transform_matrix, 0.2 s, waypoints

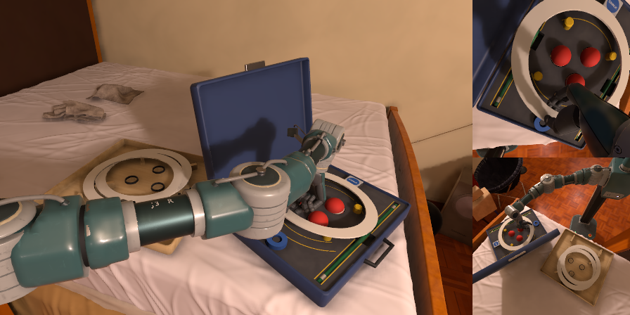R 444 -578 101, -45 59 -67, 41 -53 -74, 6, tips 15 37 123, 23 59 125, 7 57 125, -10 43 56, -22 41 51. Base. Camera -179 -452 648, 85 2 -53, 5 -100 4
matrix: 0.793 0.408 -0.453 0.444 0.610 -0.533 0.587 -0.578 -0.003 -0.741 -0.671 0.101; gripper: 0.006; thumb: 0.015 0.037 0.123; index: 0.023 0.059 0.125; middle: 0.007 0.057 0.125; ring: -0.010 0.043 0.056; little: -0.022 0.041 0.051
base: 0.000 0.000 0.000

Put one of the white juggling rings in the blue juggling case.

matrix: 0.793 0.422 -0.440 0.443 0.610 -0.544 0.577 -0.579 0.004 -0.725 -0.689 0.089; gripper: 0.000; thumb: 0.016 0.047 0.120; index: 0.022 0.052 0.122; middle: 0.006 0.049 0.121; ring: -0.010 0.043 0.055; little: -0.021 0.041 0.052
